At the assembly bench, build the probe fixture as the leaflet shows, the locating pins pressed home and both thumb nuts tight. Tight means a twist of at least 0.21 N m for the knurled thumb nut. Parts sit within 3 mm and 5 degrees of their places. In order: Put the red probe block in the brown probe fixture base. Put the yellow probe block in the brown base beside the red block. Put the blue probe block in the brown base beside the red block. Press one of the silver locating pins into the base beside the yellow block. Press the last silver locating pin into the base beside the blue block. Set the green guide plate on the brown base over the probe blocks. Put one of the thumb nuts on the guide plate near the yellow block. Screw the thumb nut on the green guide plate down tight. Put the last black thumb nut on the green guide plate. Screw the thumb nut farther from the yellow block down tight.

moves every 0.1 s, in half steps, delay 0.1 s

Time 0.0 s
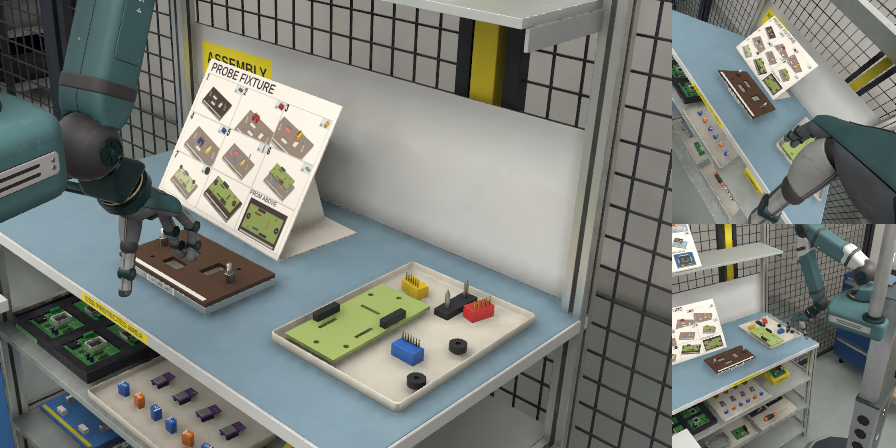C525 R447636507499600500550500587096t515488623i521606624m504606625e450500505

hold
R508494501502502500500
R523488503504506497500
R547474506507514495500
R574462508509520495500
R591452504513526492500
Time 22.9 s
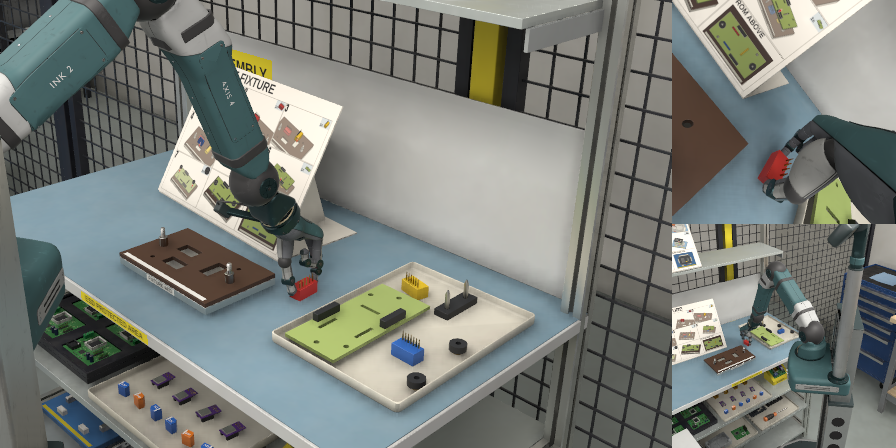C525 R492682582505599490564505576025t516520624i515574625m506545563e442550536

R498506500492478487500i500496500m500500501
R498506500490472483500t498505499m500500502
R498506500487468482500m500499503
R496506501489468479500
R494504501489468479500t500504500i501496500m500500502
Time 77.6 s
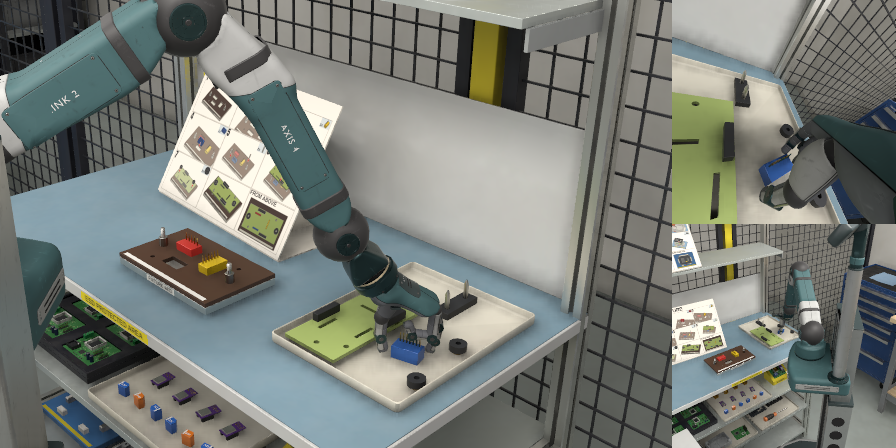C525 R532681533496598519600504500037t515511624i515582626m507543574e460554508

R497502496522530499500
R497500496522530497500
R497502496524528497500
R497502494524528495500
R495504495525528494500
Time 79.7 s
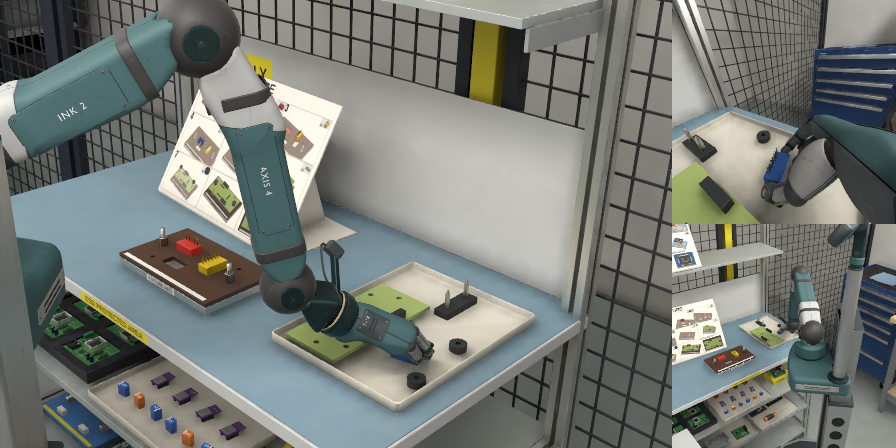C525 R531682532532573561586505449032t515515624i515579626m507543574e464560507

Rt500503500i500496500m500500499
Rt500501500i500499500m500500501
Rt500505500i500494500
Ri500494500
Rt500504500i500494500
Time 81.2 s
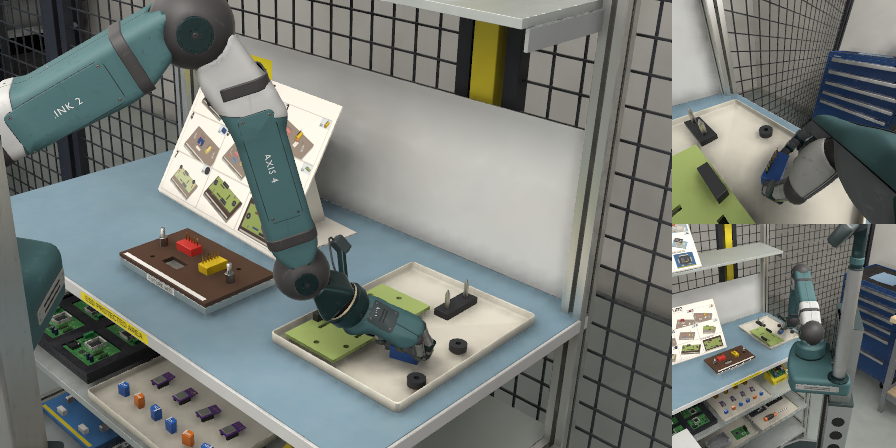C525 R532682532519584551591504459026t515518625i515573625m506543570e462558507

R505498503473474510500
R505498503475472508500
R505498505475472506500
R503498506476472505500
R503498506476470503500
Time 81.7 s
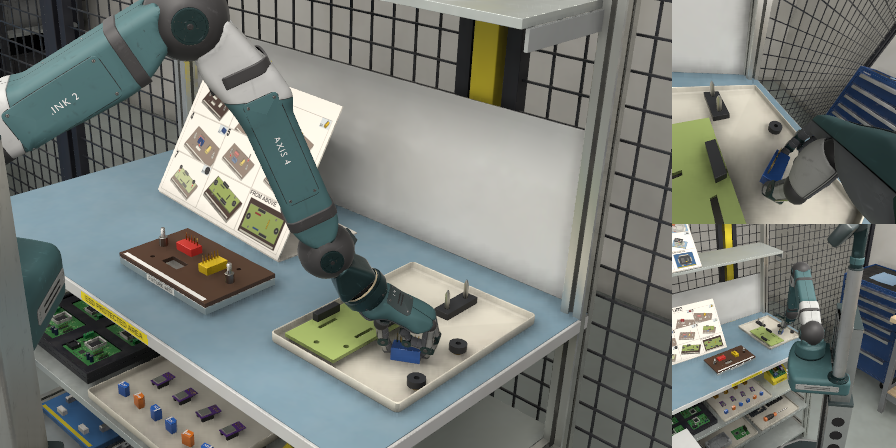C525 R532682532502594533598504481026t515518625i515573625m506543570e461555507

R503500504476470501500
R503500504478470501500
R501500506478470501500
R501500506480470499500
R501500506479468497500
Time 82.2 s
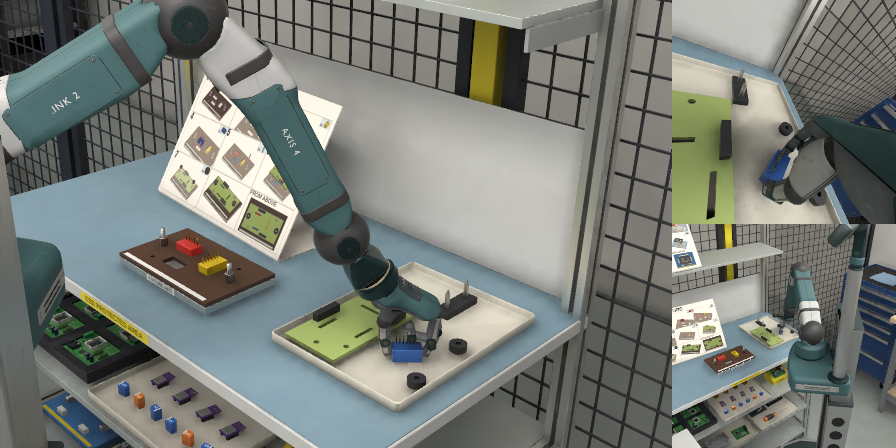C525 R532682533495599513600505507026t515518625i515573625m506543570e461555508

R501500506479468497500
R501500504479468497500
R499500504481470495500
R499500504481470493500
R499502504481468493500
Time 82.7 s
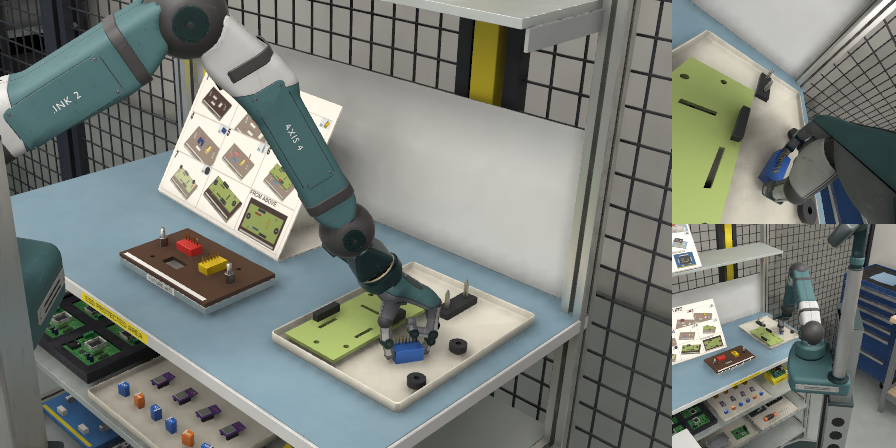C525 R532682533498600492593504536026t515518625i515573625m506543570e460555510

R499502504481468491500
R497502505483468490500
R497502505482470488500
R497502505482470488500
R496502503482470486500
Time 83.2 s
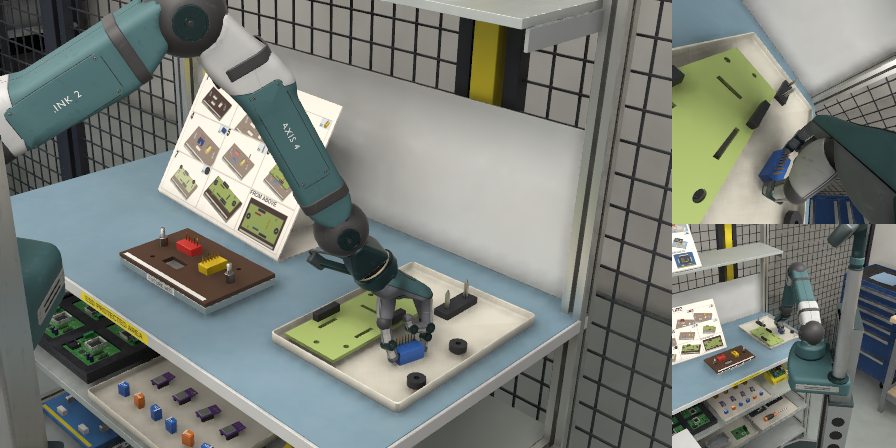C525 R532682533510597478581504558026t515518625i515573625m506543570e460555511

R496502503482470484500
R496502503483470482500
R494502503483472482500
R494502503483474480500
R494504503483474480500
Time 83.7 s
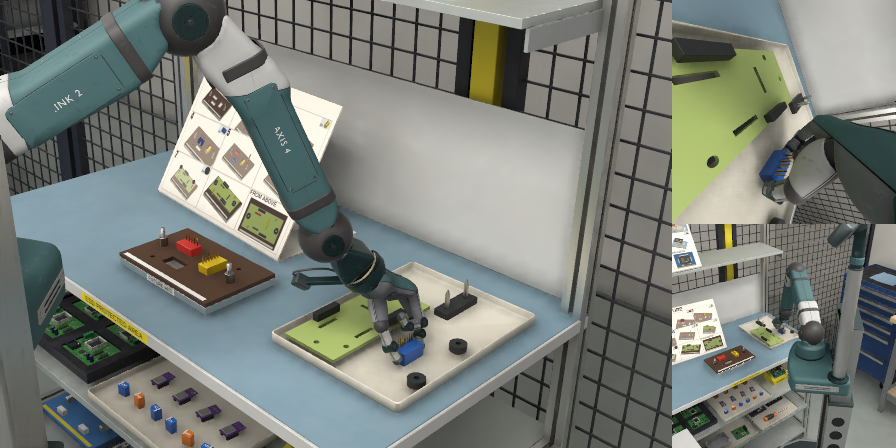C525 R532683534531590468564504576026t515518625i515573625m506543570e459555513

R496504501483474478500
R496504501485476476500
R496504501486478474500
R496504501489482479500
R496504499490488485500t500503499i501498500m500500499
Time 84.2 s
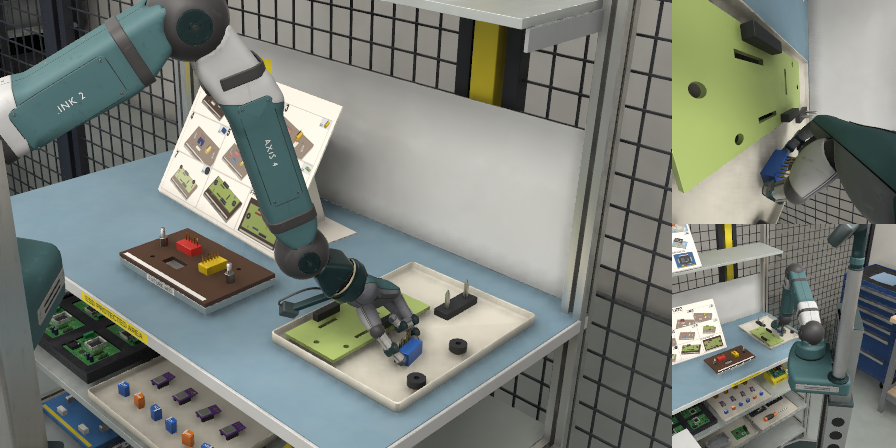C525 R532683534556576466548505588026t515518625i515573625m506543570e460557514

R498502498495494493500t500501500i500499500
Rt500499500i500501500m500500501
Rt500496500i500503500m500500501
Rt500495500i500505500
Ri500505500m500500502
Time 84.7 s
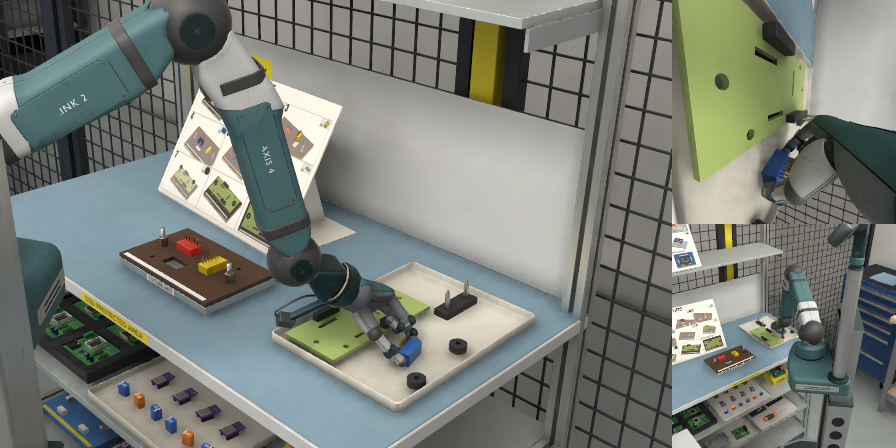C525 R532683534560572466545505589029t515515625i515576625m506543570e461558515

Rt500498500m500500503
hold
Rt500501500m500500502
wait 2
R500498502505504505500t500498500i500503500
R502494502508510513500
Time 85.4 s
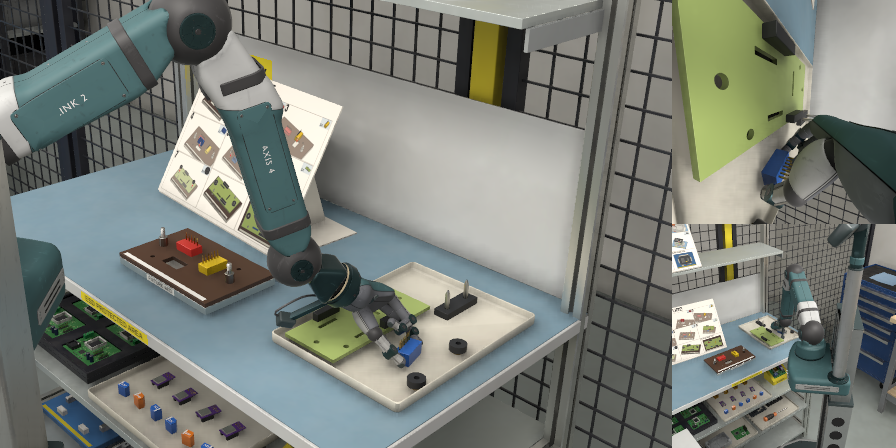C525 R532683534560572465545505589033t515513625i515580625m506543574e461558515

R502490502513516520500
R502490500515522524500
R502492500517524524500
R504492501517526524500
R504494499517528524500
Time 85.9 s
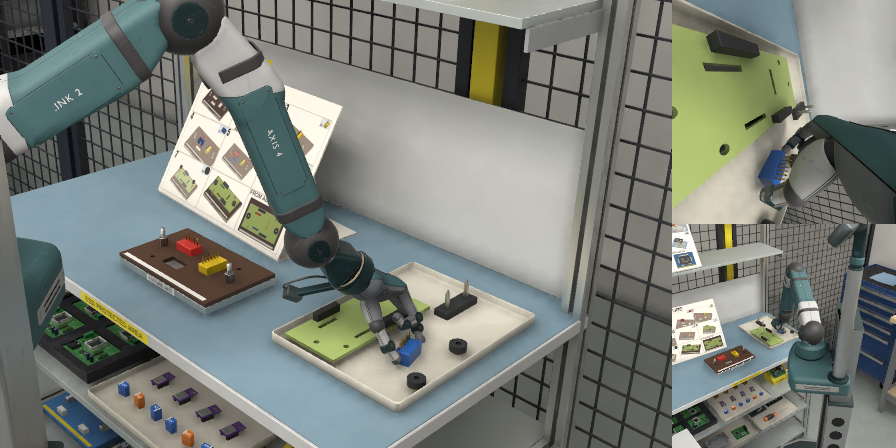C525 R532682534540586467559504581037t515512625i515583625m506543574e459555513

R506496499517528522500
R504498499519528518500
R504498499518530516500
R504498497518530516500
R506498497518530516500
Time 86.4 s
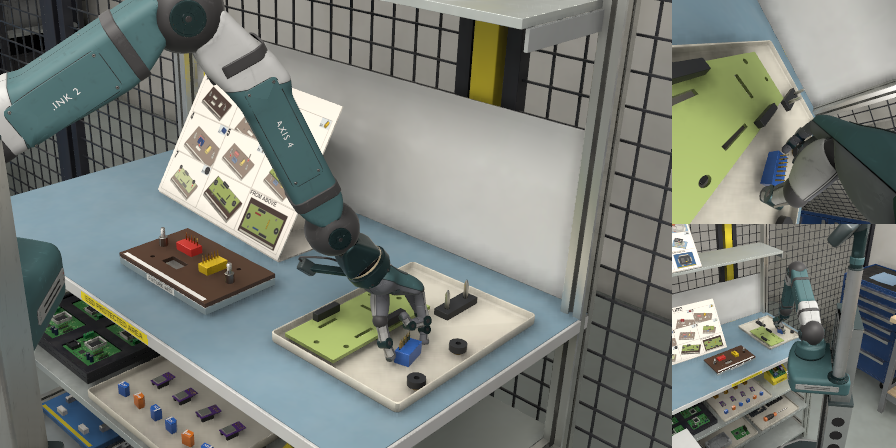C525 R532681534516595475577503564037t515512625i515583625m506543574e459554512

R504498497518532514500
R504498497520532511500
R503498495519532509500
R501500496519532509500
R501502496519532507500
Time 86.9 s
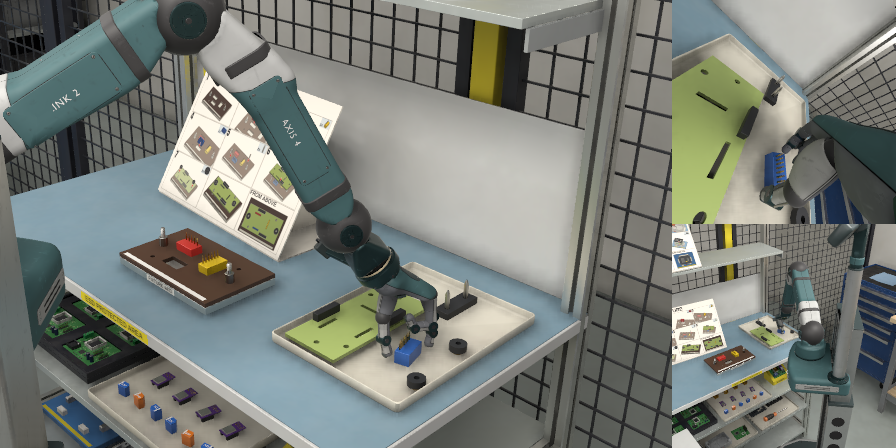C525 R532681534501599490592503540037t515512625i515583625m506543574e460554510

R501500496519532507500
R501500496519532505500
R499500496521532503500
R499500494521532503500
R499500494521532503500
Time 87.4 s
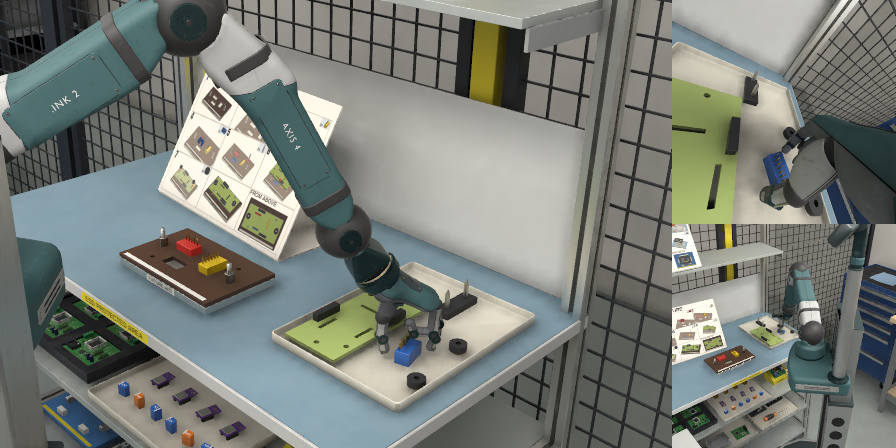C525 R532681534495599509599504513037t515512625i515583625m506543574e460555509

R501500494522532501500
R499502494522532499500
R497502496524530499500
R497500496524530497500
R497502494524530497500
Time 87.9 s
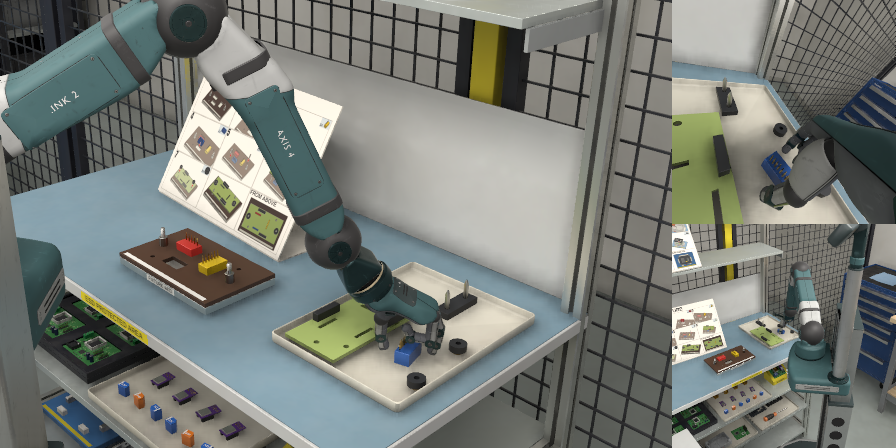C525 R532681533501595530599504486037t515512625i515583625m506543574e460554508

R497502494525528494500
R495502495525528492500
R495502497527526490500
R495504497527526490500
R497504496529524490500
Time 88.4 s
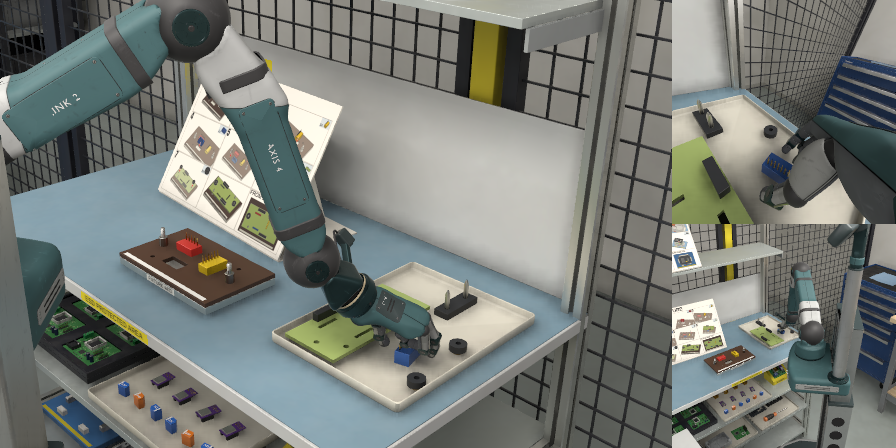C525 R532681533516586549593504463037t515512625i515583625m506543574e461556507

R497504496529522488500
R495504497528520486500
R495504497524518487500
R495504497519512489500
R498502498511508494500
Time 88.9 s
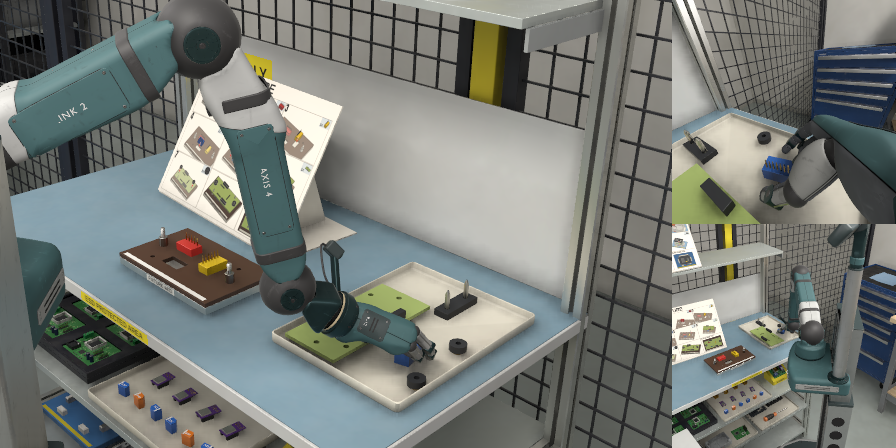C525 R532682533535570563585505447037t515512625i515583625m506543574e464561508

hold
hold
hold
R500500500498498500500t500512500i500488500
R500500500494496503500
R502498500491494505500t500512500i500488500
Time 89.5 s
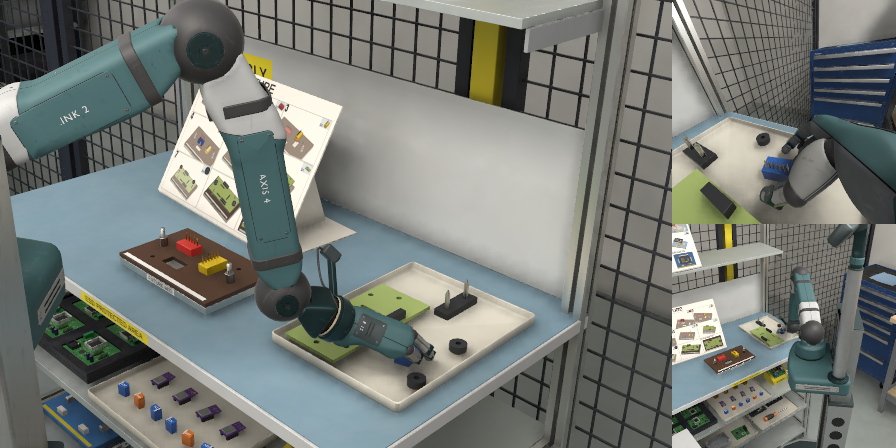C525 R532682533537568564584505446028t515517625i515577626m506543574e465562508

R504498499487492508500t501502499i501497499
R502498500489492506500t501502499i501496499m500500498
R502498500492494503500i500498500m500501500
Rt500502500i500497500m500500499
R500500500498498502500t500502500m500500498
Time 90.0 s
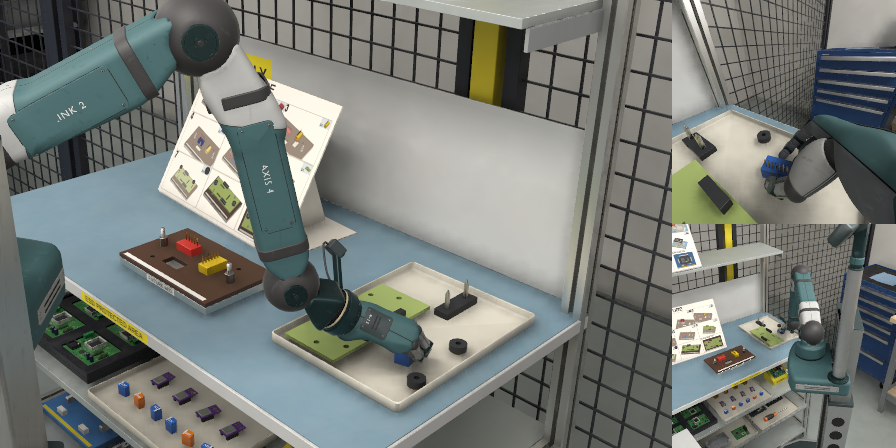C525 R532682532530574560587504450017t515524624i516568625m506544573e464560507

Ri500498500m500500497
R500500500500500500500t500503500i500497500m500500502
hold
R500500500t500503500i500497500
Rt500503500i500497500
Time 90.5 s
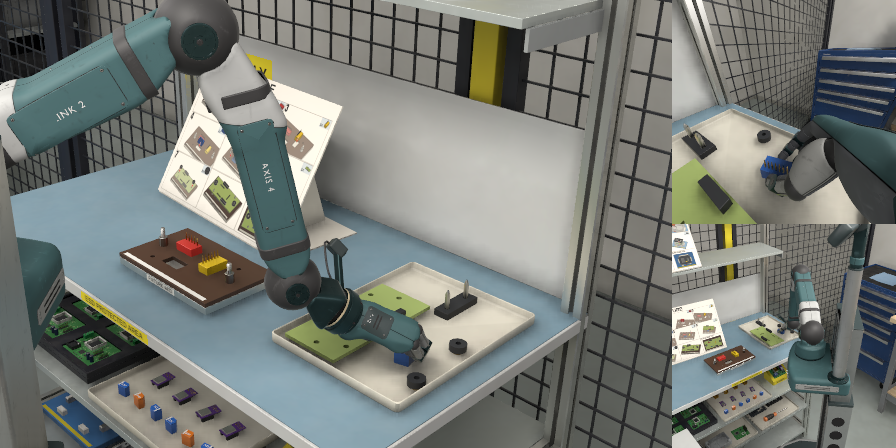C525 R532682532530575559587505451012t516527624i516565625m507543573e463559507

Rt500499500i499500500
Rt500501500i500498500m500500498
Ri500498499m500500497
R500502500t500503499i500497499m500500497
R500502500498498502500t500504499m500500497
R500500502492494503500
R502498502485488506500
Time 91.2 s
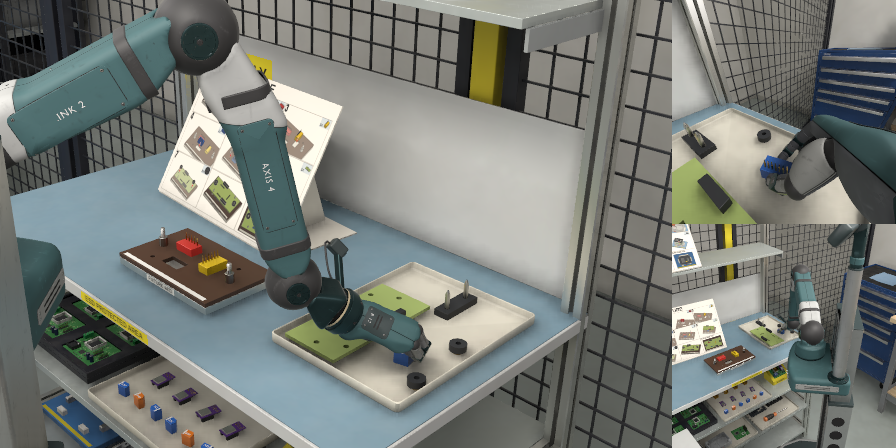C525 R532682532529576559587505451011t516528624i515564625m507544570e463559507

R503498504479484509500
R505498503475480511500
R505498503473478512500
R505498503473476510500
R503498504475474508500
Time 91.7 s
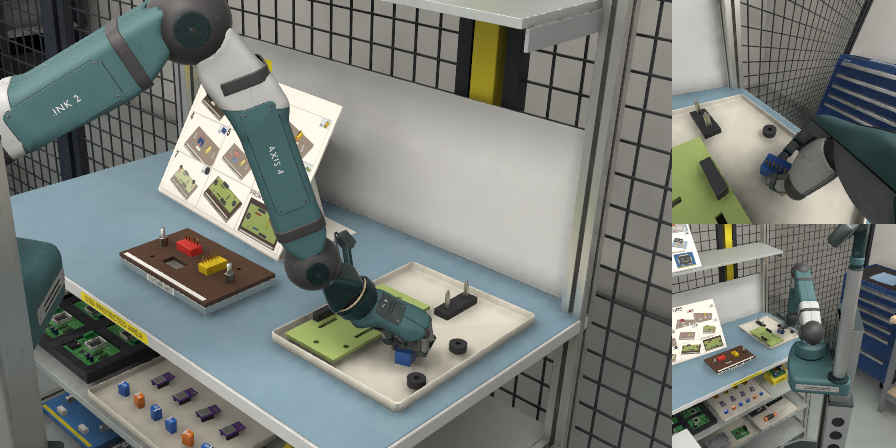C525 R532682533513588546594504465011t516528624i515564625m507544570e462556507

R503498506477474507500
R503498506476474505500
R503498506476472503500
R501500504476470503500
R501500504480474503500
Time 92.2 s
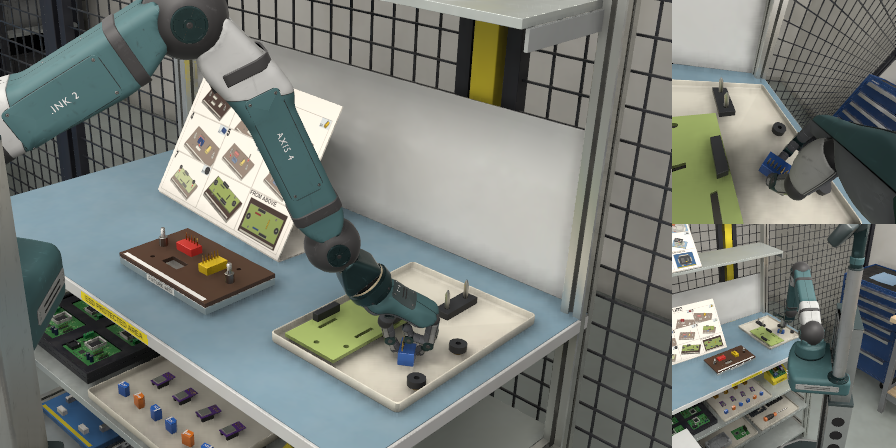C525 R532682533498597525599504491011t516528624i515564625m507544570e461555508

R501500504486482502500
R501500504492488501500t500501500i500499500
R500500502t501500500i500499500
Rt500498500i500502500
R500500500500500500500
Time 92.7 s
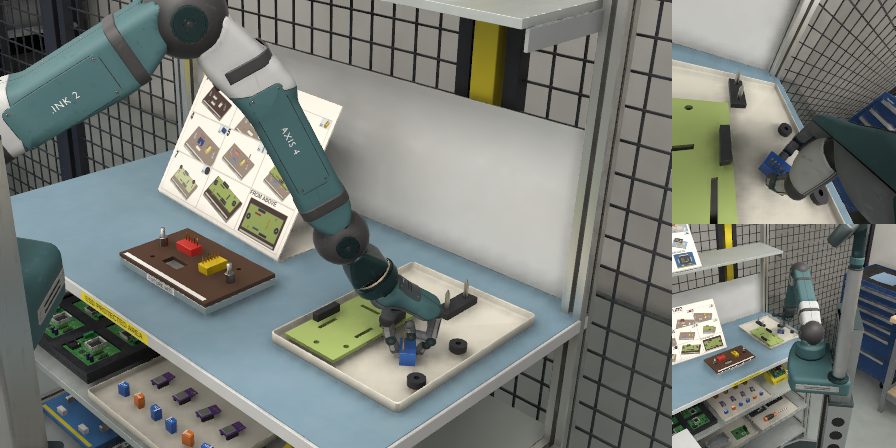C525 R532682533495598518600505500014t516526624i515566625m507544570e460555508

hold
Ri500502500m500500501
R500498500t500499500i500502500m500500502
R500496500
R500494500i500501500m500500502
Rm499500502
Ri500501500m499500502
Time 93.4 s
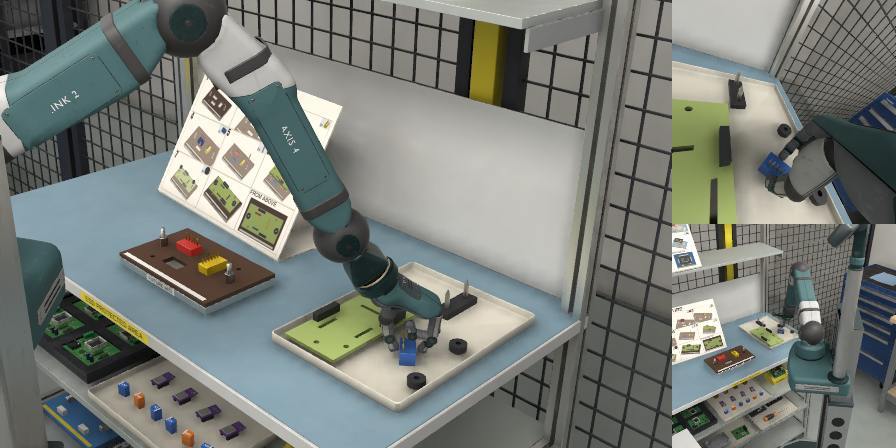C525 R532681533495598518600505500015t516525624i515568625m507543572e460554508

Rm500500502
hold
R500500498502502500500
R498500498504508501500
R498500498508510501500
R498500498508512501500
R500500498506510499500
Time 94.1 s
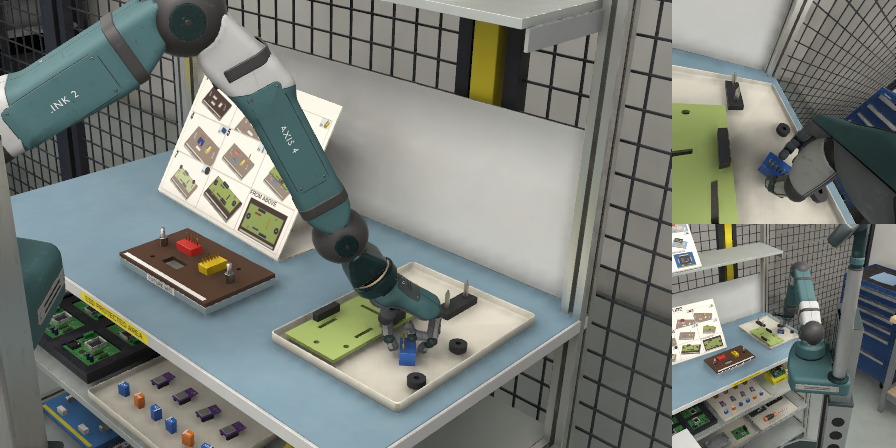C525 R532681533496598521600505496016t516525624i515569625m507543574e460554508

hold
hold
R500500500500500500500
Rt500504500i500496500
hold
Ri500496500
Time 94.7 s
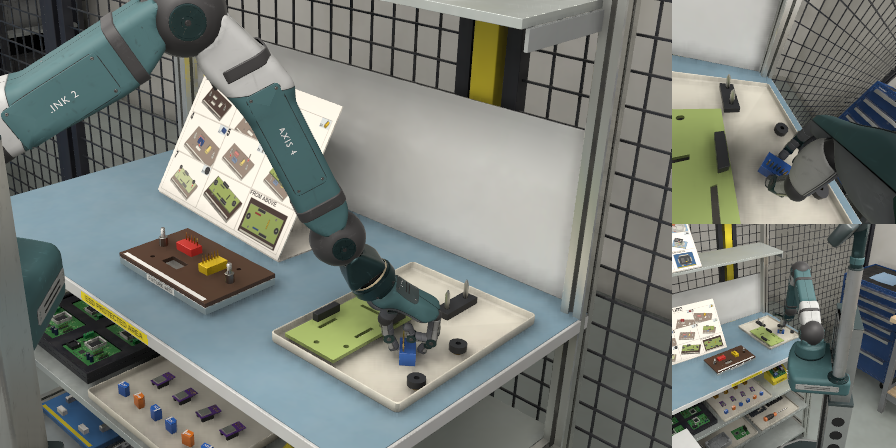C525 R532681533497597524600505492013t516527624i515567625m507543574e460554508

Rt499503500i500496500
Rt500501500i500499500
Rt500506498i501493498m500500498
Rt501512496i502488496m500500497
Rt501514496i502486496m500500497
R498490500t501514496m500500497
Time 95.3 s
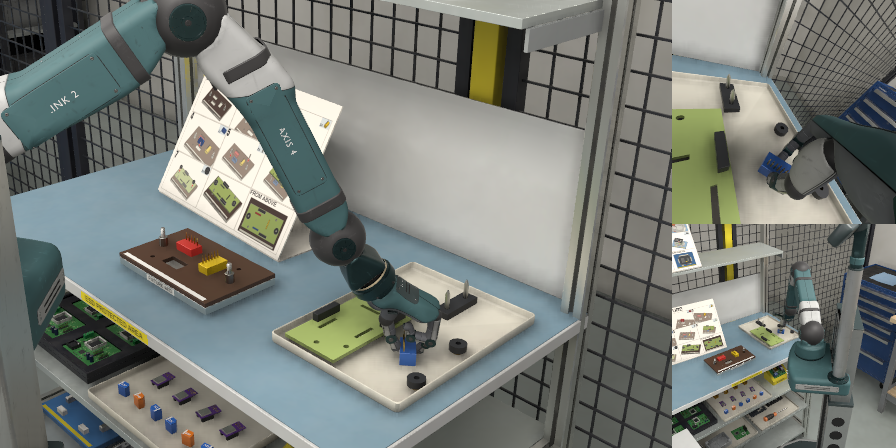C525 R532681533497597524600505492009t516530623i516564625m507543572e460554508

R498474500m500500497
R498456500m500500497
R498442500m500500497
R489436508500498500500
R470442520500494500500m500500497
